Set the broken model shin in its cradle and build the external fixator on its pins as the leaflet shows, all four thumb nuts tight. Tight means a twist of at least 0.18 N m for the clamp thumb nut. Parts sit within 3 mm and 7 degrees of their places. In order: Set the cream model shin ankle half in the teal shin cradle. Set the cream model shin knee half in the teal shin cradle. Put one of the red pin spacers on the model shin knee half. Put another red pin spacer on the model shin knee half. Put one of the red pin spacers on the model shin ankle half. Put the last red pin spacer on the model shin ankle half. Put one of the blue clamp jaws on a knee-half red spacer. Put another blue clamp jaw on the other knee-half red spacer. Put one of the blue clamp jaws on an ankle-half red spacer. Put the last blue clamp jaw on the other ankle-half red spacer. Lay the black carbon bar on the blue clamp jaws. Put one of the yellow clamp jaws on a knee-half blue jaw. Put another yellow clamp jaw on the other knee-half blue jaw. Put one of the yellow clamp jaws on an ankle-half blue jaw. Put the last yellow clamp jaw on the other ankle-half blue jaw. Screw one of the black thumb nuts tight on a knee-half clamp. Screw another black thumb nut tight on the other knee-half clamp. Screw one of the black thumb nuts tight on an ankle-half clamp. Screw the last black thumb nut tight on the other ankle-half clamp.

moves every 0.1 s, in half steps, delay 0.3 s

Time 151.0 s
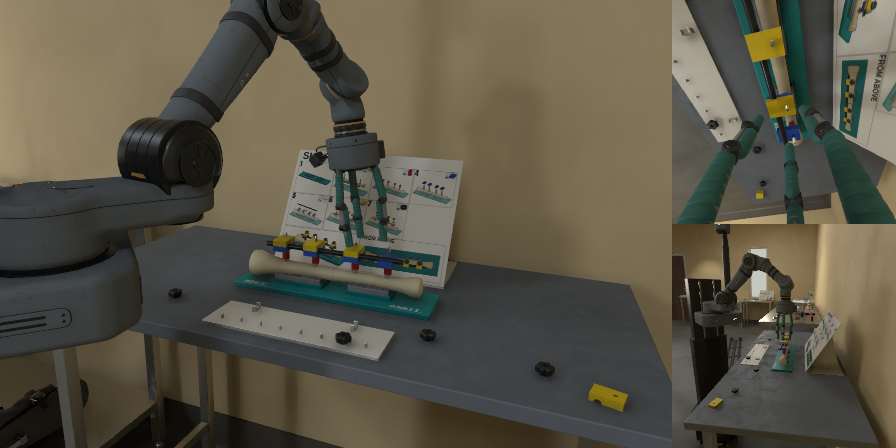C515 R517572499516599494486509599064e475471461

R579500420496508494500
R580500418496508492500
R578502417496508492500
R577504419496508494500
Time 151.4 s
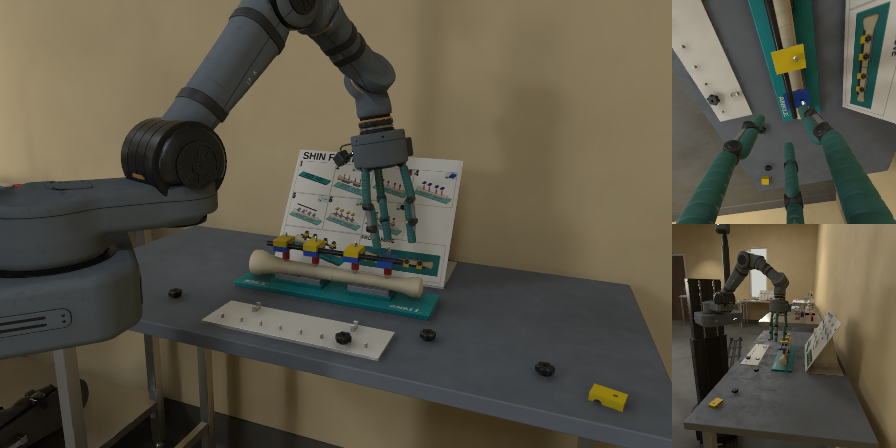C515 R533570484518598491490511599055e483471453

R579506420494508494500
R577506419494508492500
R577506421497510490500
R577506421497510490500
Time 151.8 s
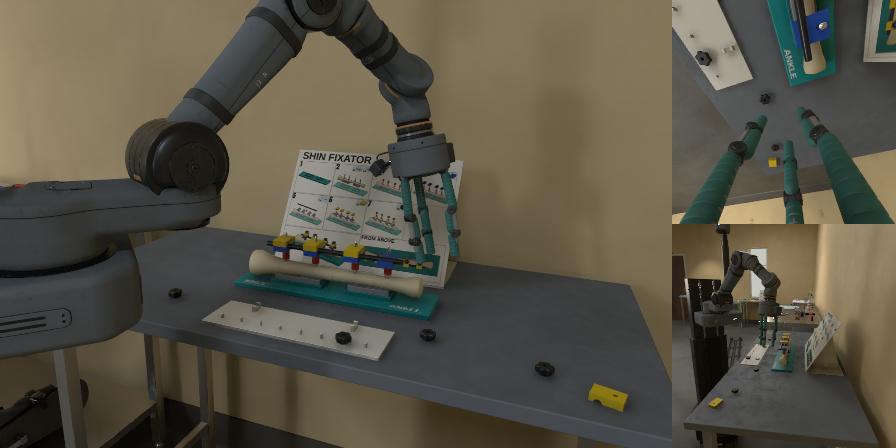C515 R550571466522597486497514599054e492474445

R577508421496508492500
R577510421496506492500
R577514419494508492500
R577516419495508490500
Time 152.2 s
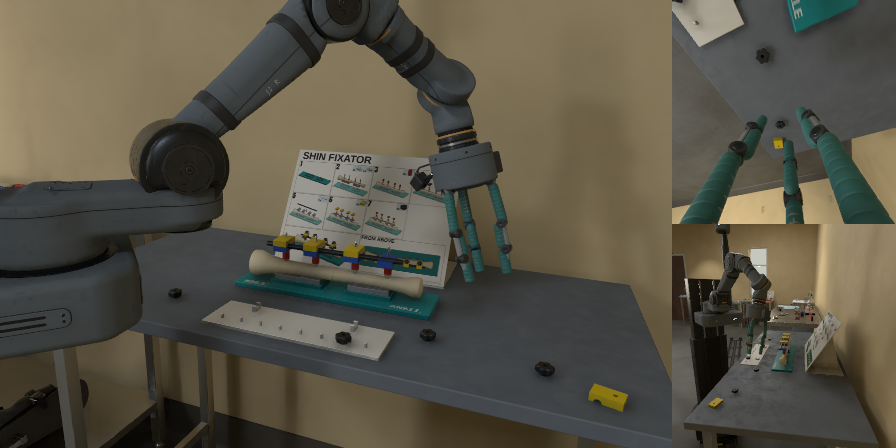C515 R567572448526595482505517598054e501478437

R576522423497508490500
R576528423497508490500
R575536427497506490500
R568546433498504493500
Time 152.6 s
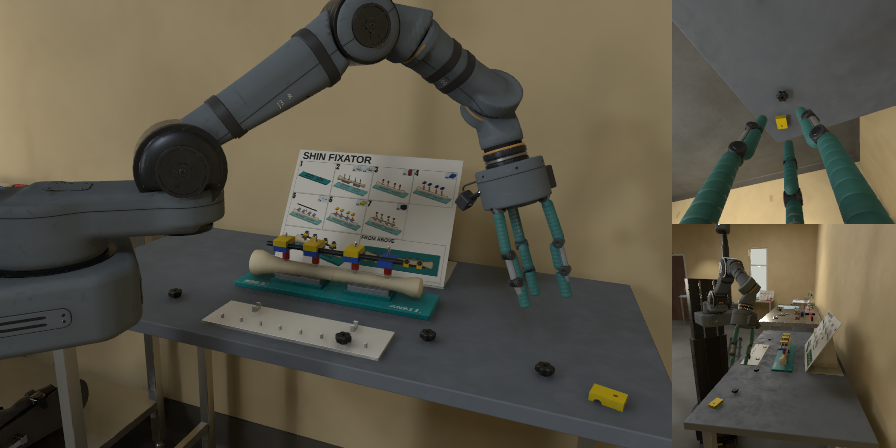C515 R583576430529593477512520597054e510487429

R554550449498504493500
R537550468
R520540486
R508526494
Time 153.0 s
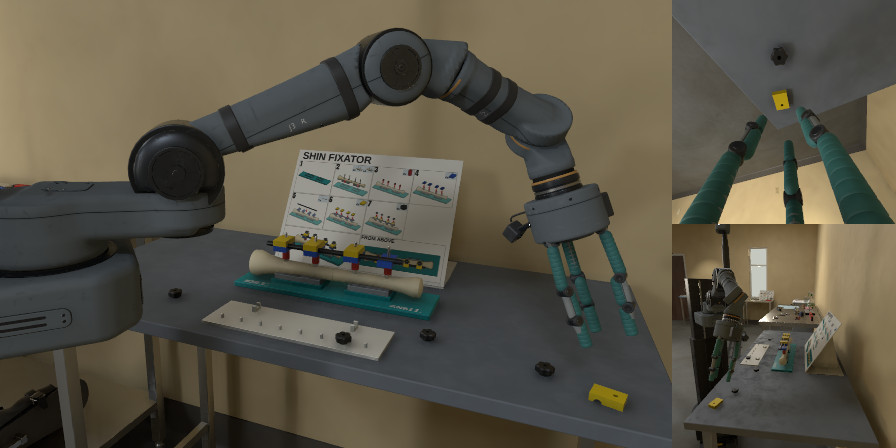C515 R598584414532591474518521596054e520502422

R504512501
hold
R501502503
hold
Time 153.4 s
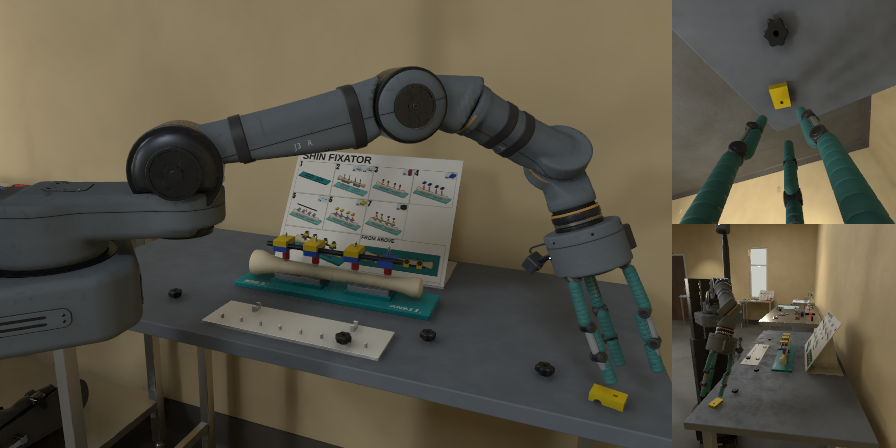C515 R602592411533590473518521596054e522507421

hold
R499514502500502500500
R499532504
R501540504
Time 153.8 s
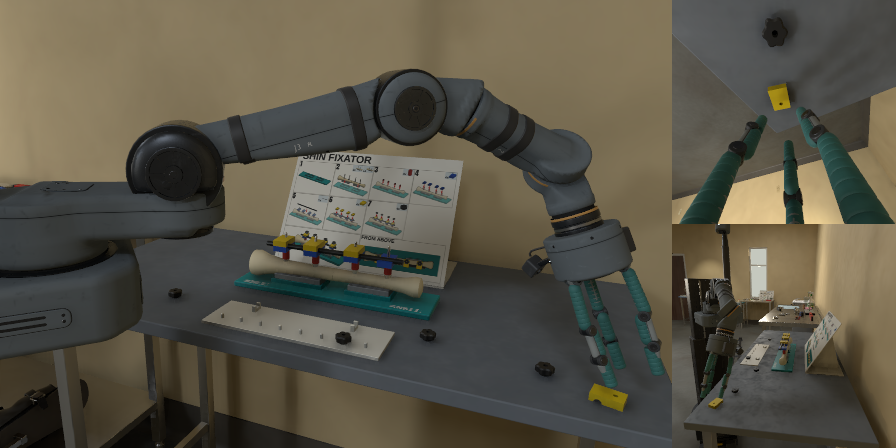C515 R602592411534590473518521596054e522507421

R502538501
R500528500
R501516498500500500485
R500508500
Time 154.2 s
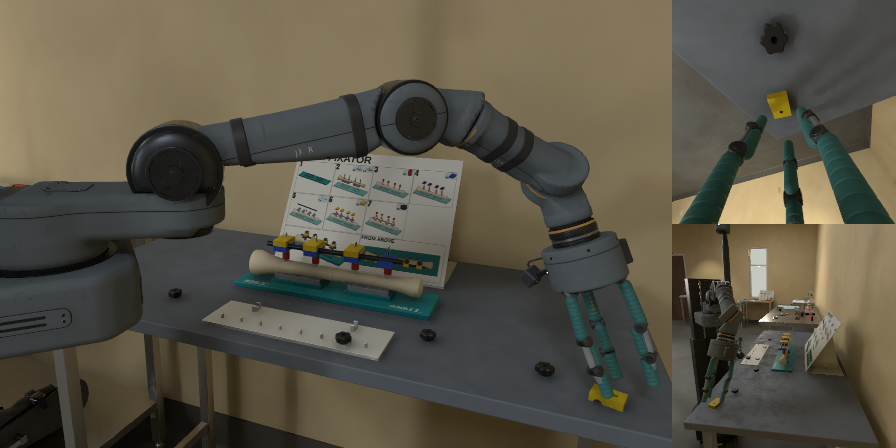C515 R602599412533590473519522596054e523513422

R500504500
hold
hold
hold
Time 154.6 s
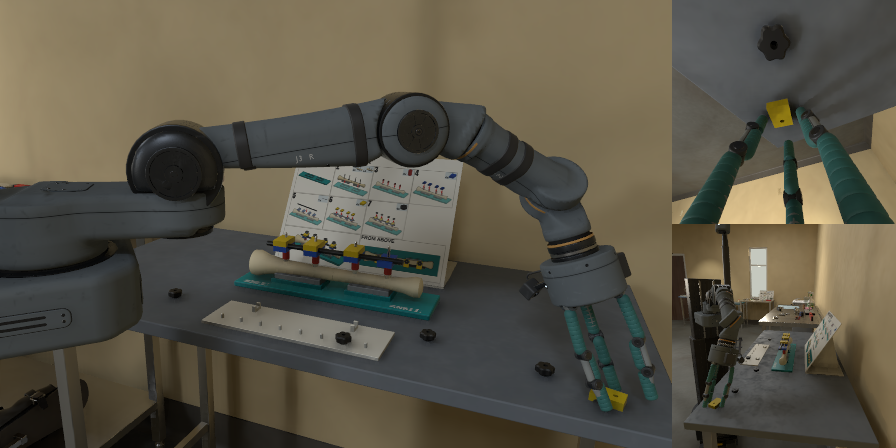C515 R602602412533590473519521596048e523514422

R500500500500500500489
hold
hold
hold
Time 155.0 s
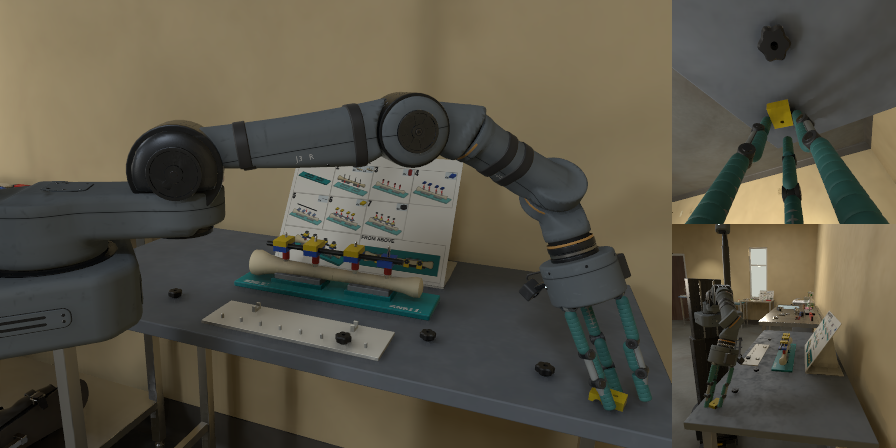C515 R602602412533590473519522596038e523514422

R502500501
R502500501500500500490
R500500500
hold
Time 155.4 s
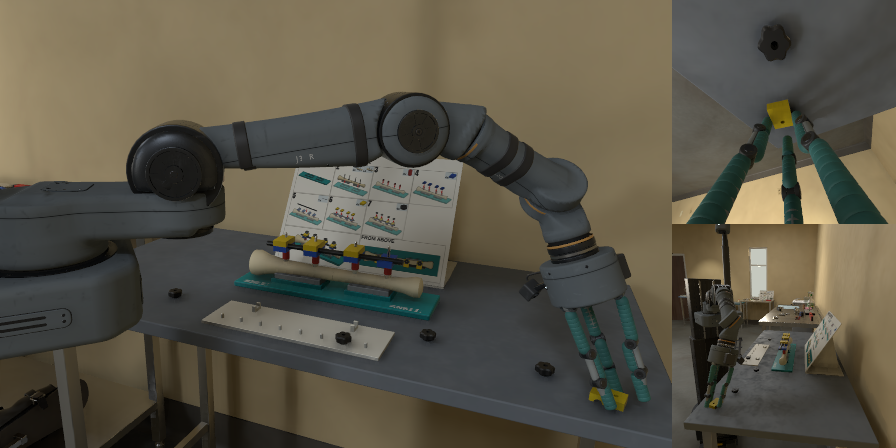C515 R602602412533590473519521596035e523515422

hold
R500480500
R499458504500498500500
R488438515499492502500
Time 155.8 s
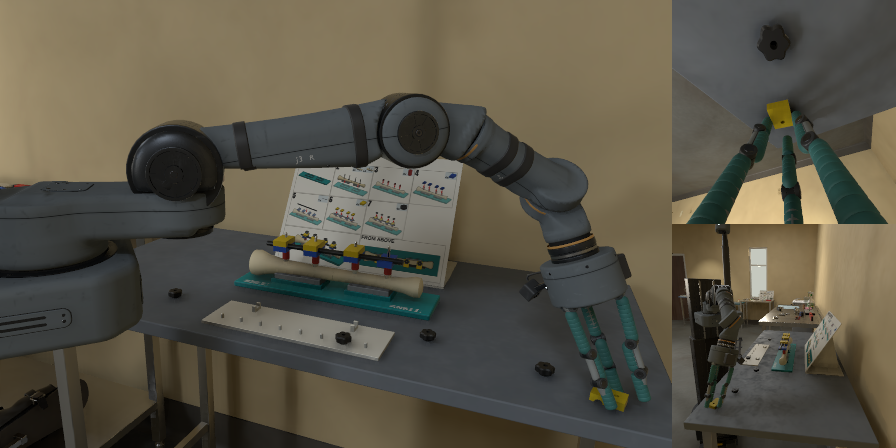C515 R602602412533590473519521596035e523515422

R475426527500484506500
R461426545500472511500
R448436562501458515500
R435446577502446518500
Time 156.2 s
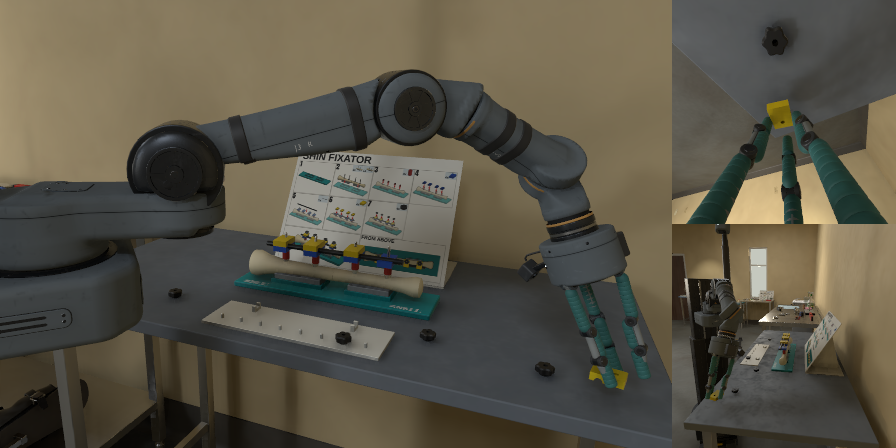C515 R600590415534591475513522597035e520503423

R424452588504440518500
R419460597505434517500
R415470602506432513500
R413478603507432511500
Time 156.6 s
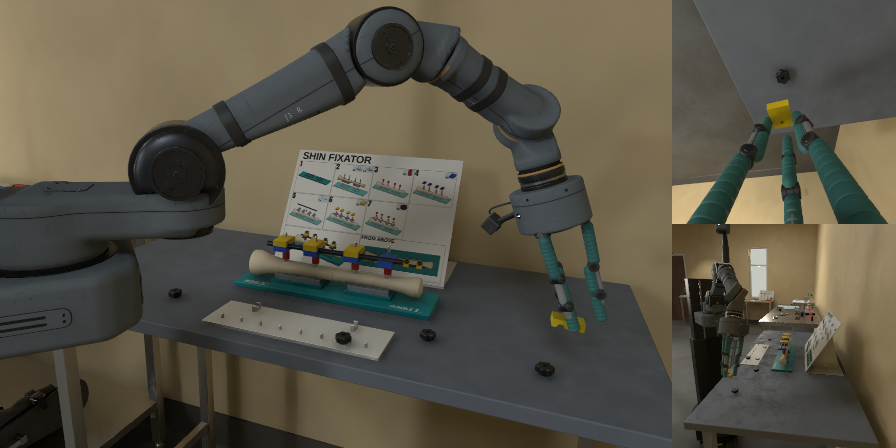C515 R587578431531594489474520594035e511486424

R411480602508432507500
R413484603508432503500
R413488603508432501500
R413490603510432497500
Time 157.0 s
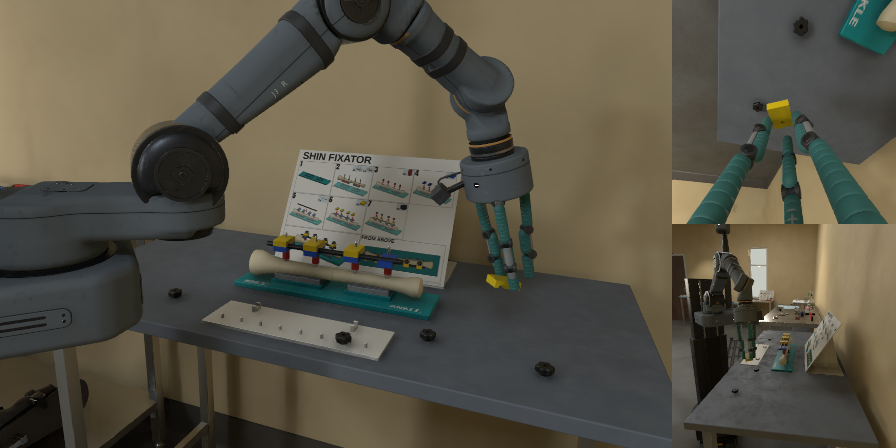C515 R569572453526596507430514570035e500475427

R413492603513432494500
R411494602512434491500
R413496603512438489500
R422498593510452491500
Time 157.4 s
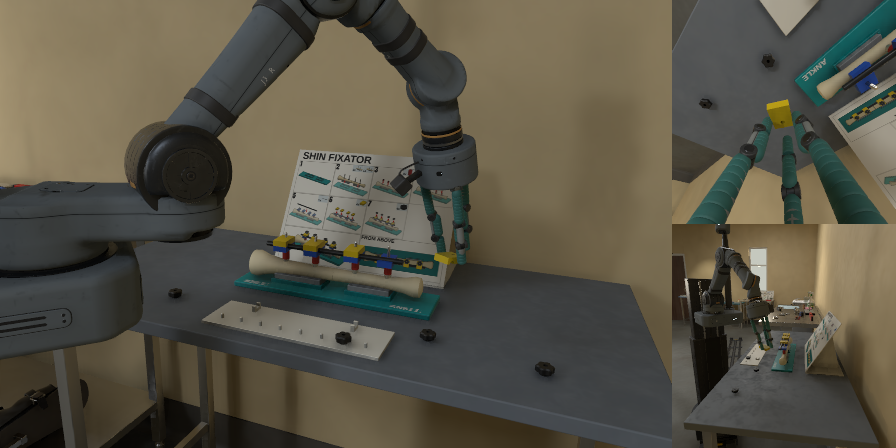C515 R550569475522594526405514528035e491469429

R433498580506468494500
R451500559505482498500
R468506535503492499500
R486510516
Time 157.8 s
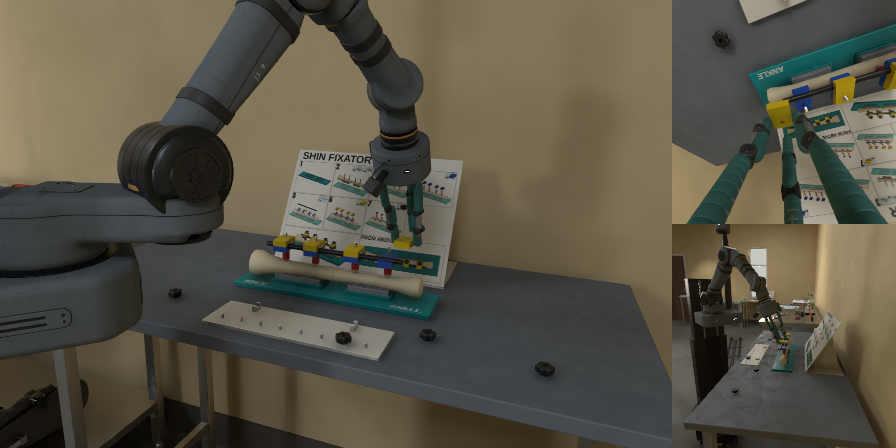C515 R533569495517591538402521494035e485468433

R496512505
R500508500
hold
hold
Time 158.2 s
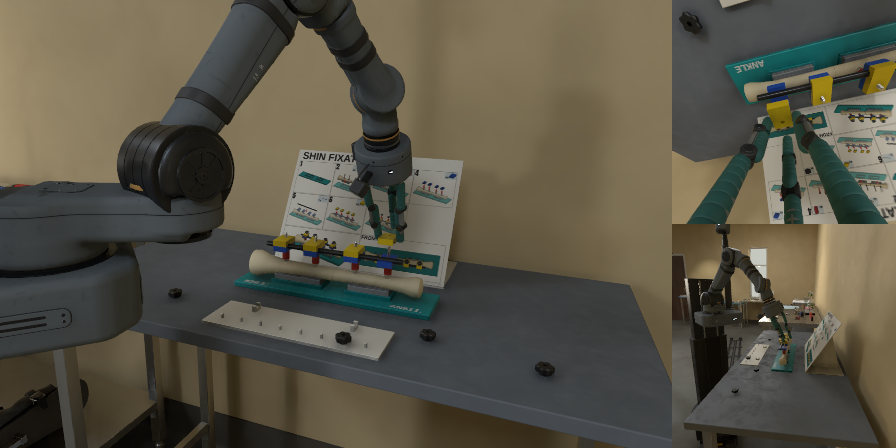C515 R529570500516590540403521491035e484469436

hold
R500502500
R501506498
R499508497
R500508500502498501500
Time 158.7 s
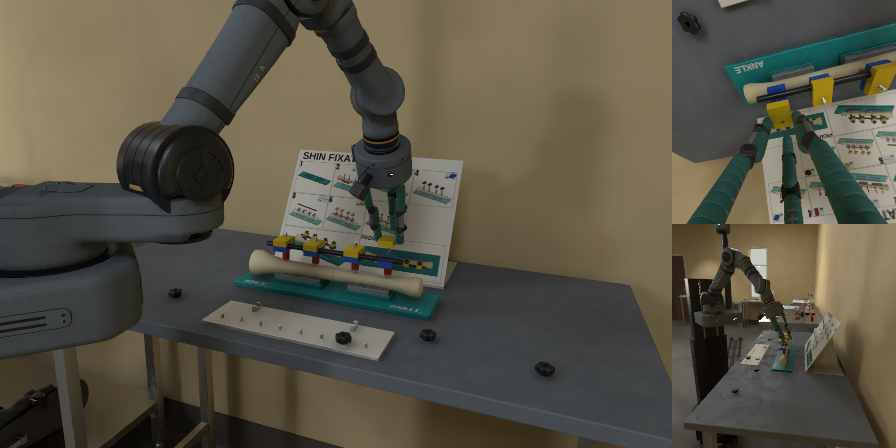C515 R529571500516590540403521491035e484469436

R500506500
R500506500
R500508500
R500510500
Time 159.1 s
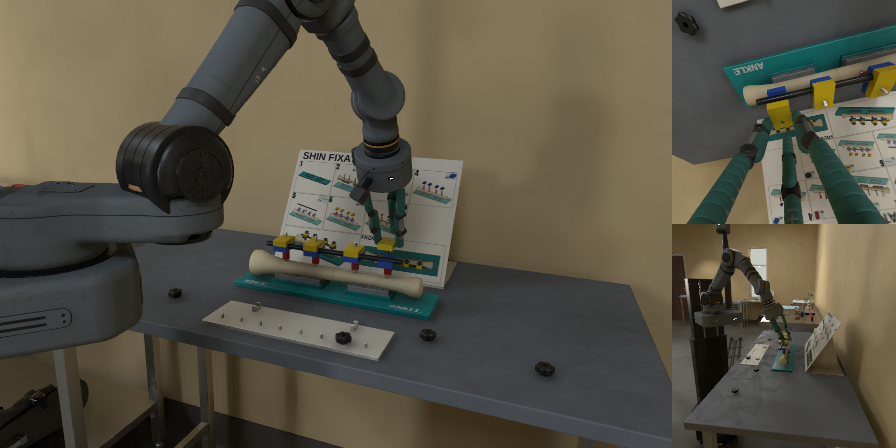C515 R529573500516590540403521490035e485470436

R500510500
R500510500
R500510500
R500510500
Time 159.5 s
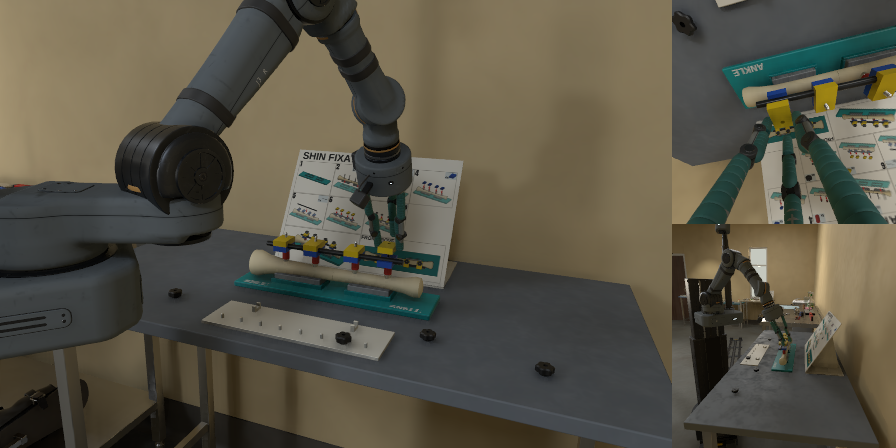C515 R529575500516590541403521490035e486471436

R500510500
R500512500
hold
R500504500
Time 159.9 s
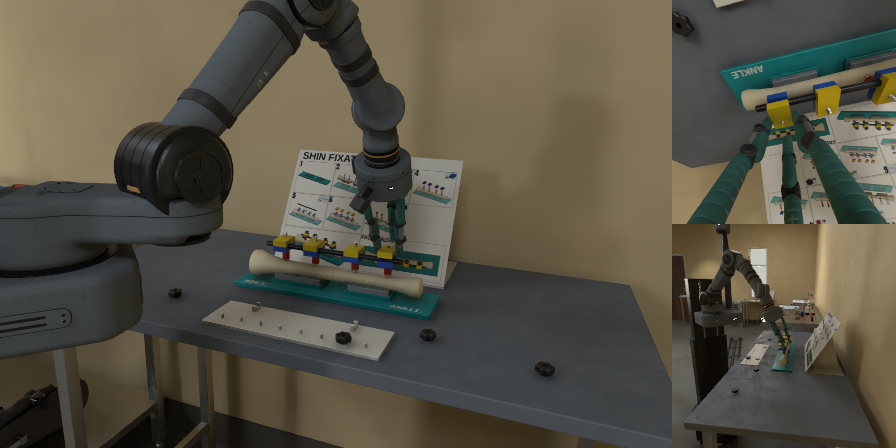C515 R529577500516590541403521490035e487472437

R500502500
hold
hold
R500502500500500500514
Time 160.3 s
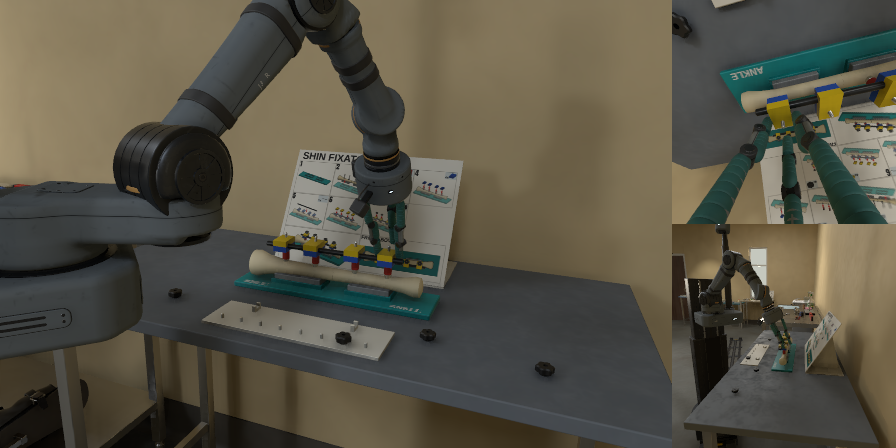C515 R529578500516590541403521490035e487473437

R500502500500500500512
hold
hold
hold
hold
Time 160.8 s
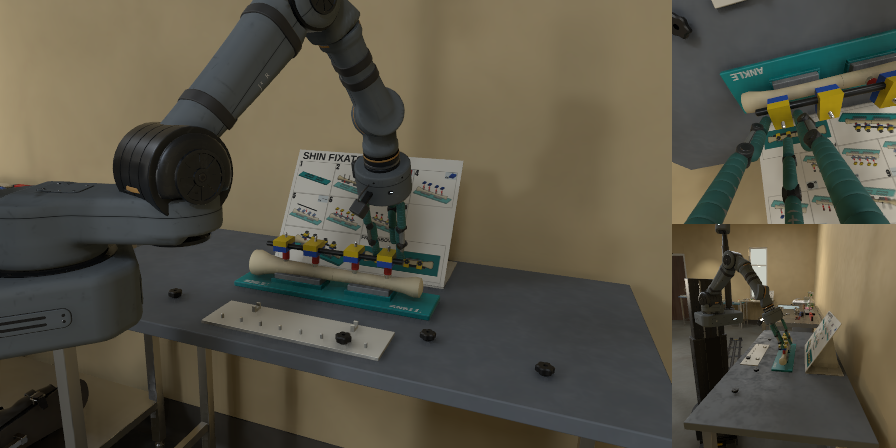C515 R529578500516590541403521490047e487473437

R500490500
R500472500
R502462494498500499500
R507468481
R515482459492494499500
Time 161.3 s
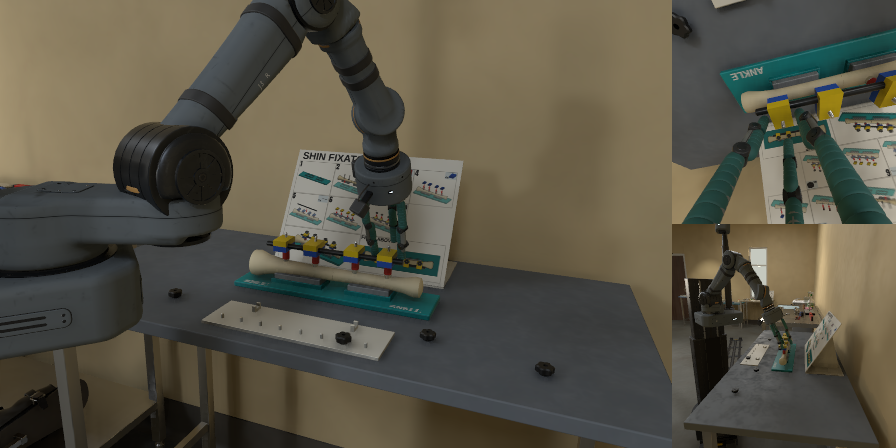C515 R529577500516590541403521490047e486471436

R525496430483486500500
R531508413476482502495
R531514405473478503500
R532522403471476505500
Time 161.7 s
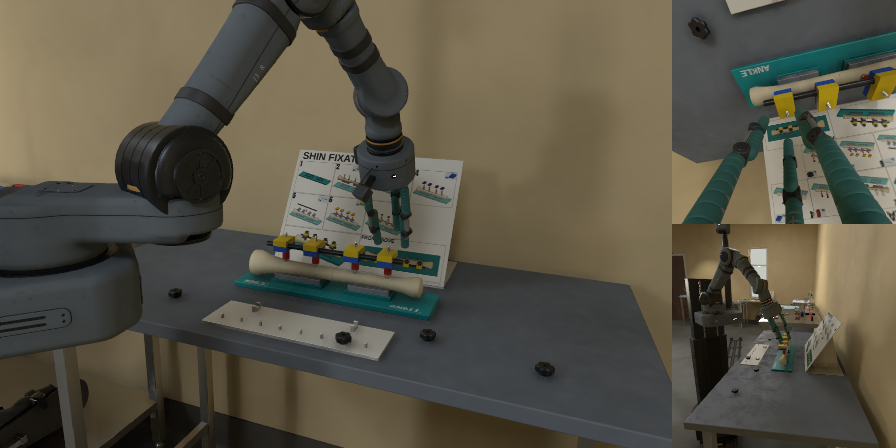C515 R531571493515592537403521486047e486469432

R531532407471476505500
R527548416470476506500
R523564430472476507500
R516570448476480507500
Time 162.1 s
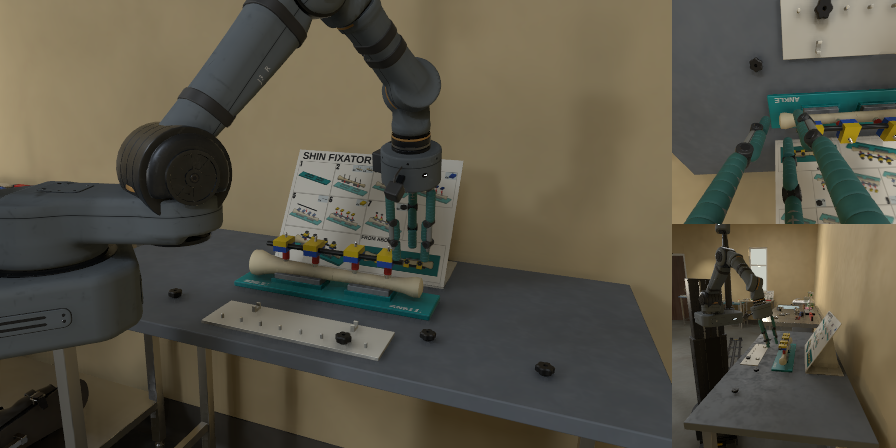C515 R538574473508598520407514467042e493472428

R508562471484486503500
R504544489491492501500
R501528496
R501514498
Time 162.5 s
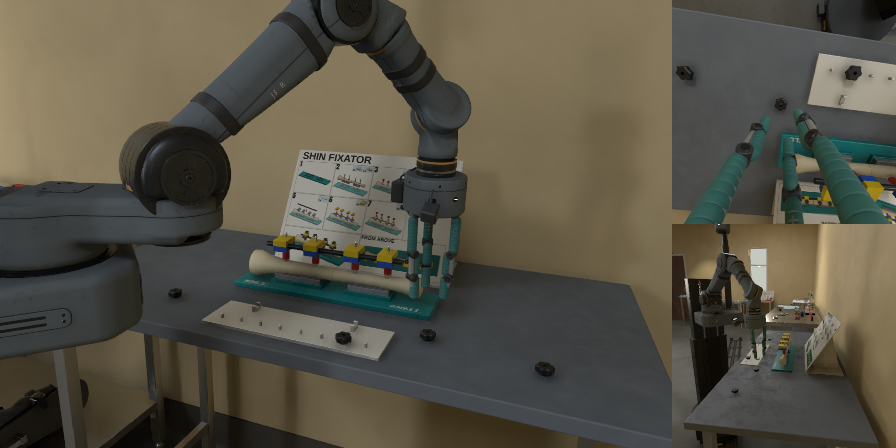C515 R542588459500600503413502451042e501481432

R500506500
hold
hold
R500518500500498500500
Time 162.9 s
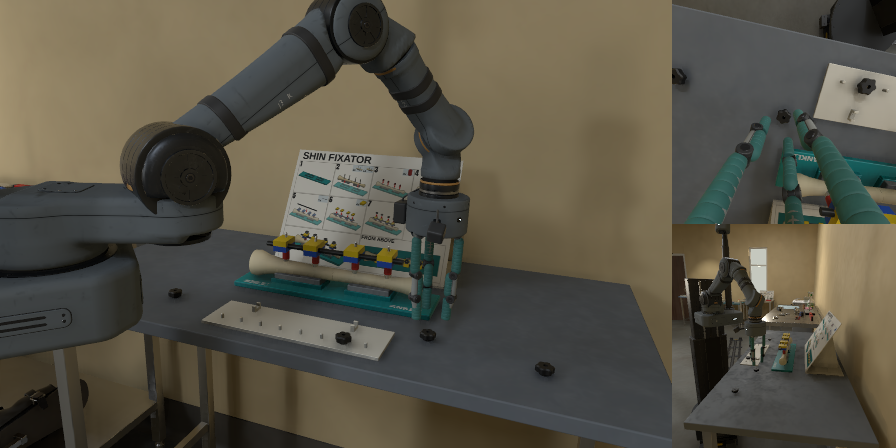C515 R542593458500600500414500448042e503483433

R500536500498496499500
R502544501
R501540503
R500528500
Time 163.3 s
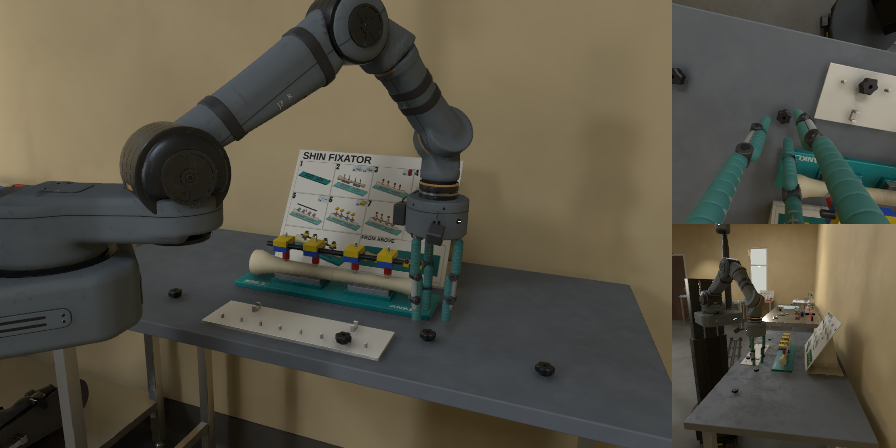C515 R542596458500600500415500448042e504485434

R500516500
R500506500
R500502500
hold
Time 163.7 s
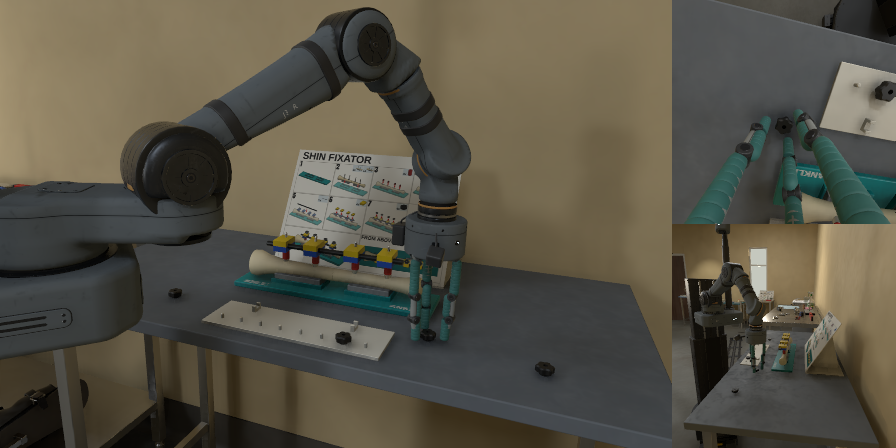C515 R543603458500600499415500447042e506489436

R500500500500500500474
hold
hold
hold
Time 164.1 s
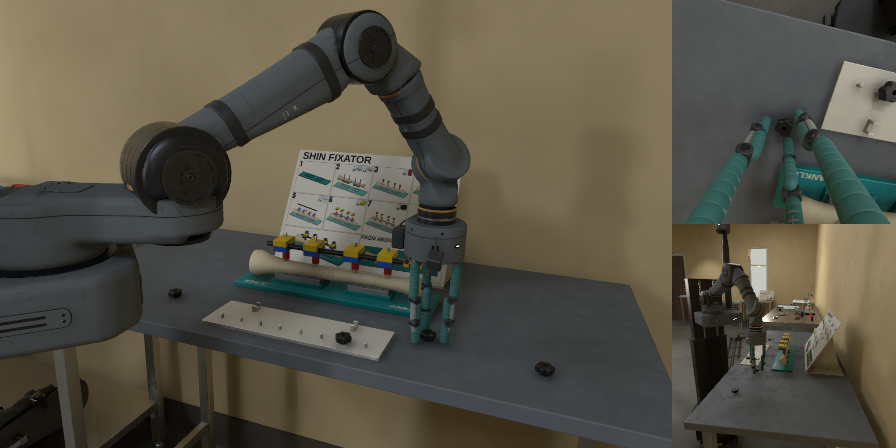C515 R543604458500600499415500447041e506489436

hold
hold
hold
hold
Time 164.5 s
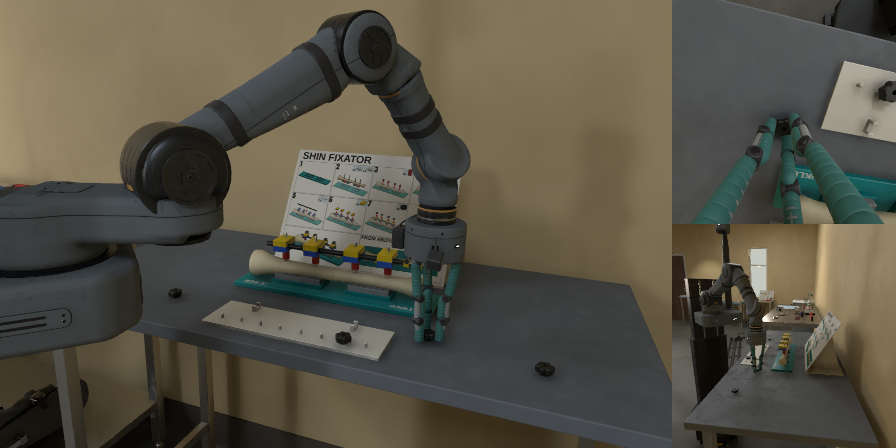C515 R543604458500600499415500447024e506489436

R500500500500500500490
hold
hold
hold
hold
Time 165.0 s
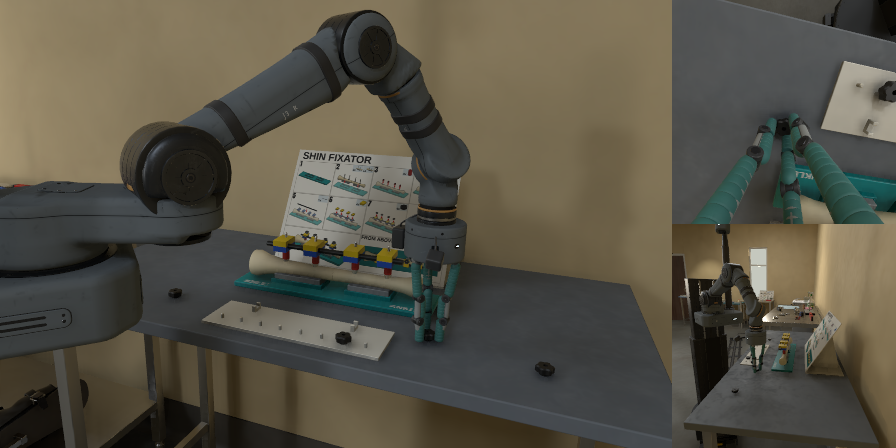C515 R543604458500600499415500447024e506489436

R500482500
R497460501500498500500
R488438509500490500500
R479426518500482500500
R465424534499466502500
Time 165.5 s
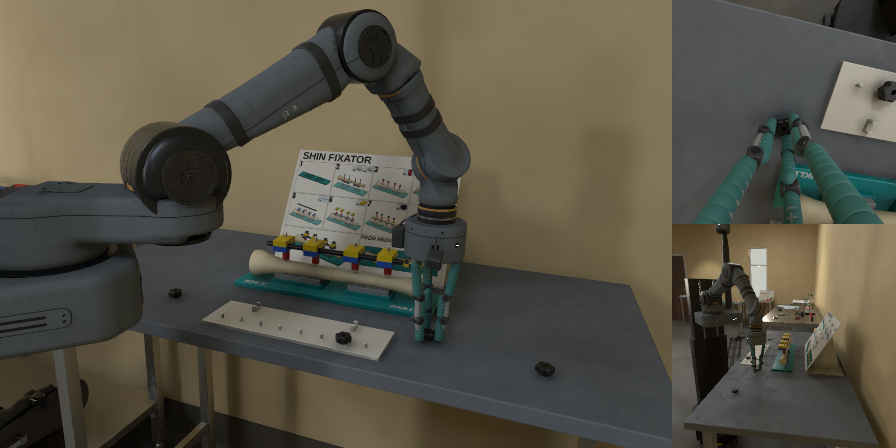C515 R543599458500600500415500447024e505487435

R450430546499452502500
R434438560499442502500
R423448568499436502500
R415460578499432502500
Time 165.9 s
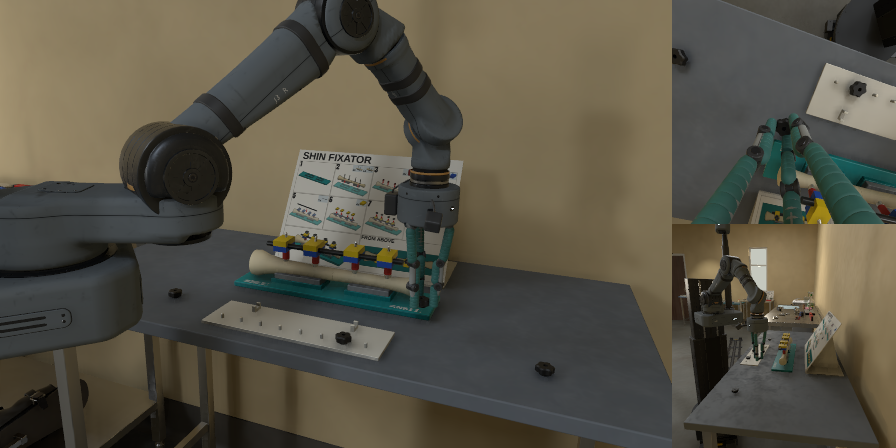C515 R537585464501600500427501431024e496477435

R413472579499430502500
R410478581500430500500
R409482582500432500500
R410488581499434502500
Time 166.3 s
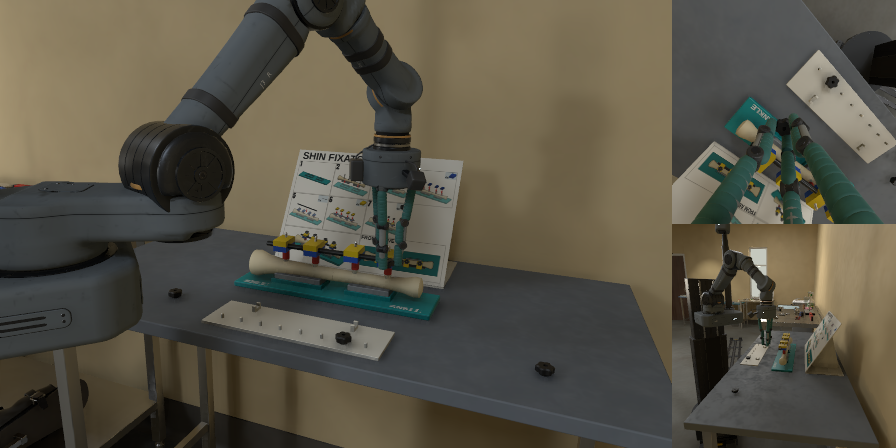C515 R520575479500600500468500405024e484471442

R411490583499432502500
R411492583500432500500
R410494581502436501500
R416496574502448501500
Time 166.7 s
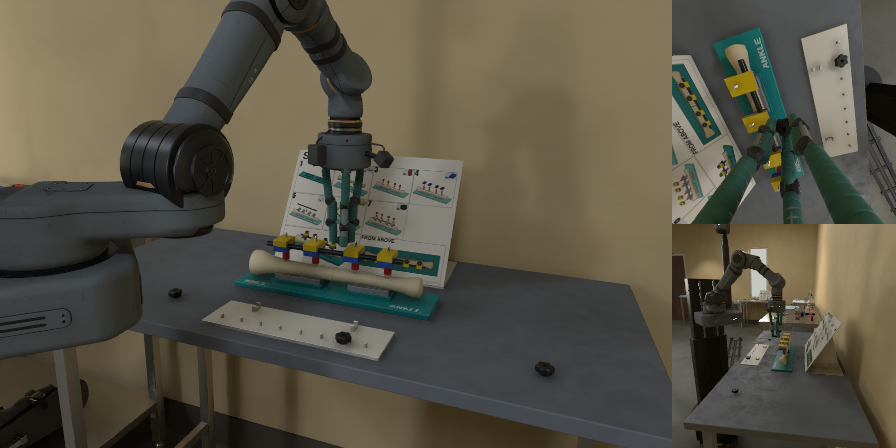C515 R500571497500600499520499402024e474471453

R429498564502464501500
R449502548502480501500e477514530
R466504530500492500500e486516523
R485506514
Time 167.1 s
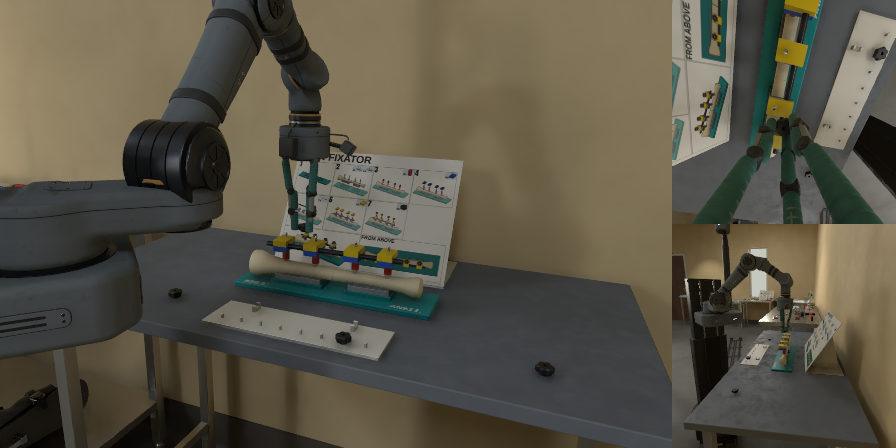C515 R482570514500600500560500420024e464472464

R494510504501500503500
R500508500
hold
hold
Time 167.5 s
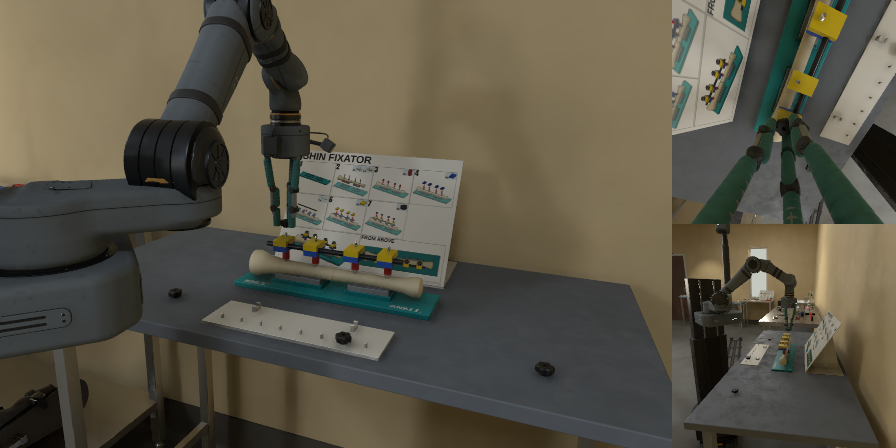C515 R475571520500600500565499424024e462475467

hold
hold
R500504500501500498500
R499506502
R500506500
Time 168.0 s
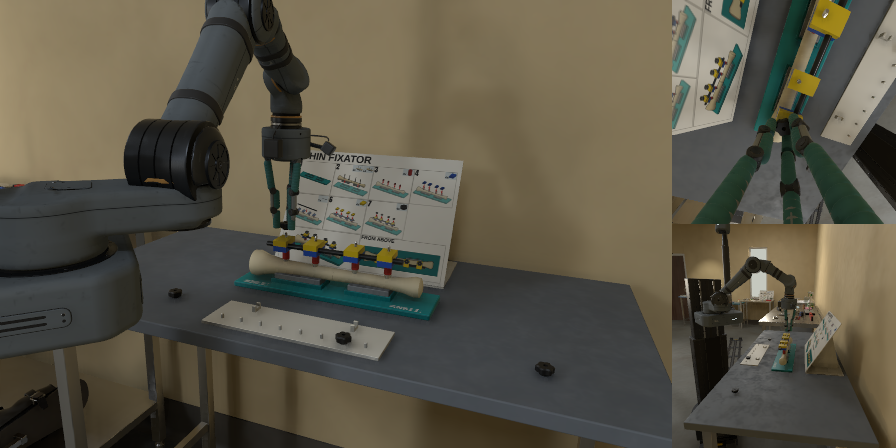C515 R475572520500600500565500424024e463475467

R500506500
R500506500
R499506502
R499508502
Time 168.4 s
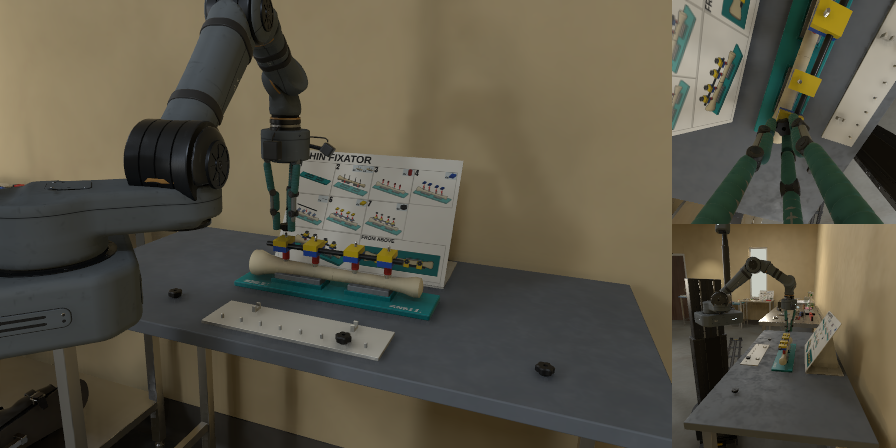C515 R475573520500600500565500424024e463475467

R500508500
R500506500
R500506500
hold
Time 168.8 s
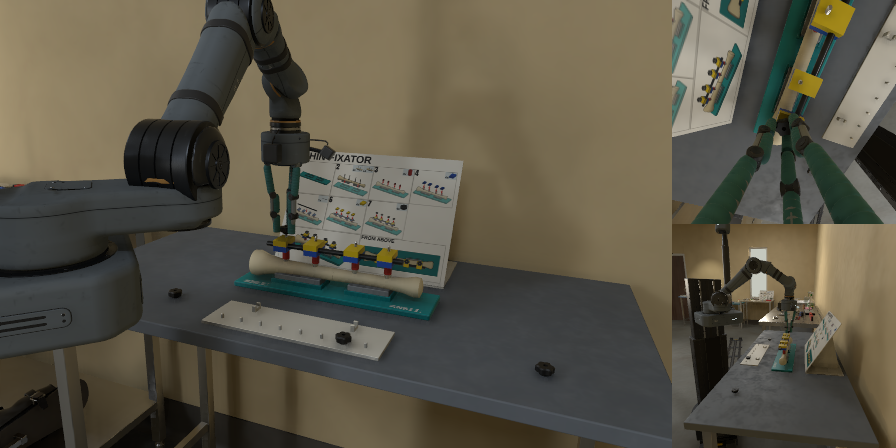C515 R475575520500600500565500424024e463476468

hold
R500504500500522500504
R500504500500548500500
R500504500500578500500
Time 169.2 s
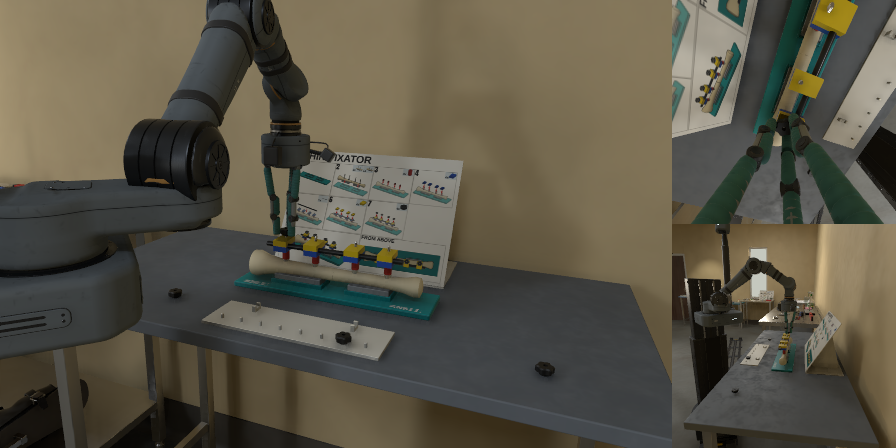C515 R475575520500600500565500424024e463476468

R500504500500604500500
R500504500500616500500
R502504501500618500500
R502504501500618500500
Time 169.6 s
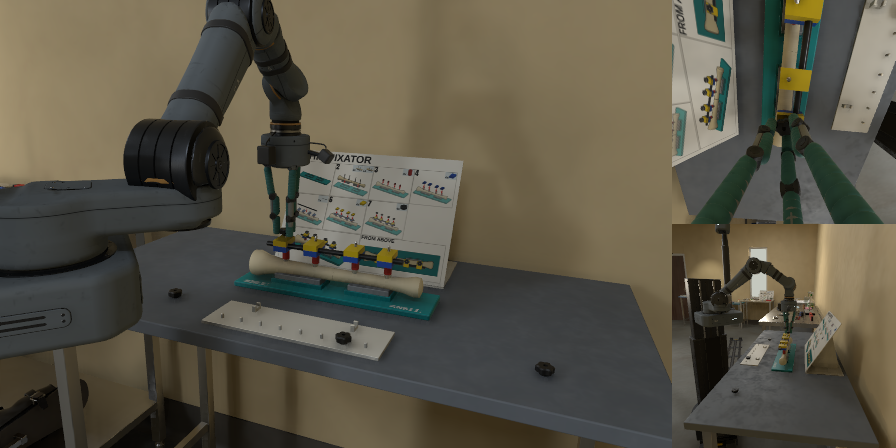C515 R475575520500600501526500403024e463476468

R500504500500618500500
R500504500500620500500
R502504501500620500500
R502504501500618500500
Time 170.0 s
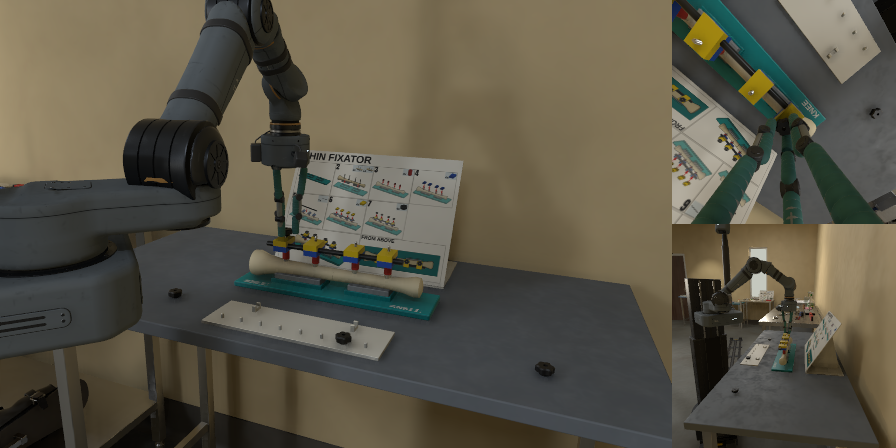C515 R475575520500600500442501419024e462475468

R502504501502618501500
R502504501502618501500
R502504501500618500500
R502504501500618500500e503504499
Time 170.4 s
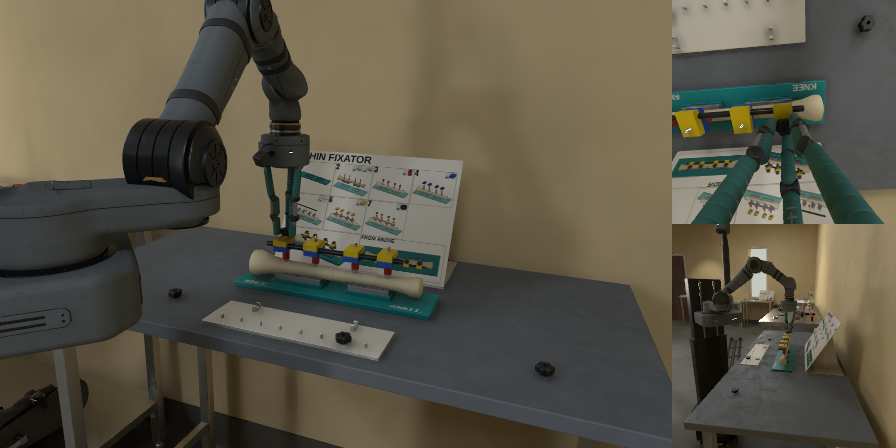C515 R475575520500600500400500494024e462475469

R502504501502618501500
R502504501502618501500
R502504501500620500500
R502504501500618500500
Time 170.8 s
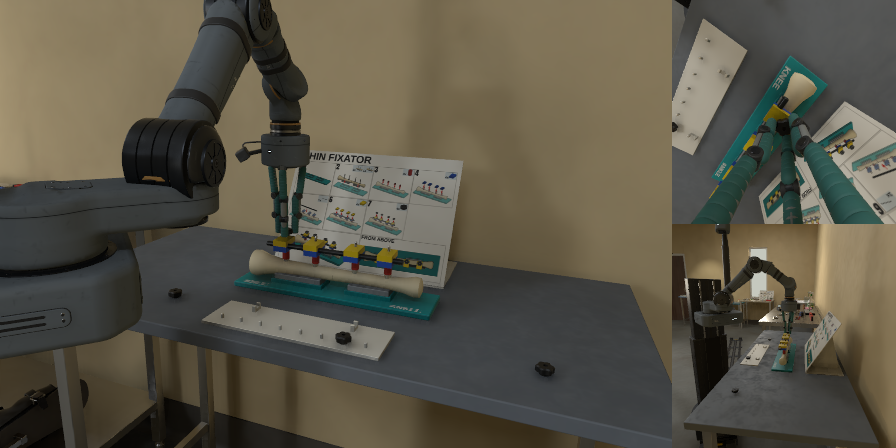C515 R475575520500600500432500573024e462475469

R502504501500620500500
R500504500500620500500
R500504500501618498500
R500504500500618500500
